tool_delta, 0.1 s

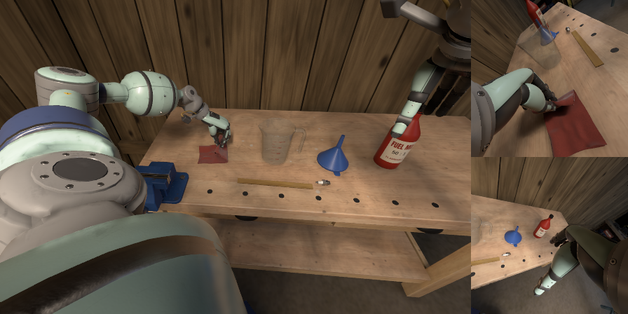R 296 187 300, 0 100 0, 76 0 65, 96, tips 15 -12 123, 21 106 124, 4 106 125, -13 107 122. L -64 499 625, -1 100 1, -99 -1 -12, 0, tips 15 -39 126, 25 -51 126, 6 -52 126, -10 -43 56. Camera 554, -1 68 74, 100 1 0

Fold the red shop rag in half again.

R500500500 L500522518500500500501t502481493i498507497m499508496r500500500
